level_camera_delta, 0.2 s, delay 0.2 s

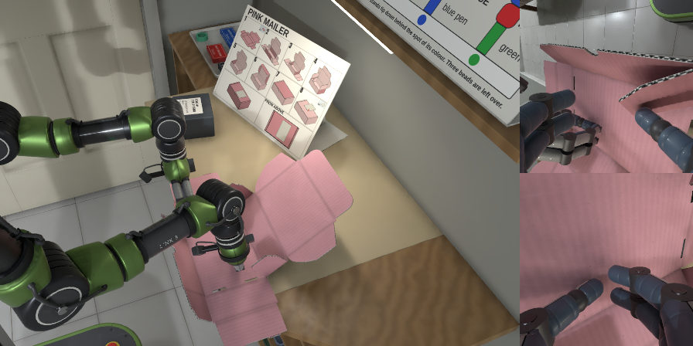R -49 938 694, 0 86 51, -29 -49 83, 5, tips 0 -11 145, 12 10 147, -12 10 147. L -158 884 743, 22 72 -66, -23 69 68, 54, tips 0 35 145, 12 -36 147, -12 -36 147. Base. Camera 961, 1 70 71, 100 -1 0

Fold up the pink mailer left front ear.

R497513497499500501531t500469506i500500500m500500500 L450518533490438494502t500502500i500500500m500500500 B500500500
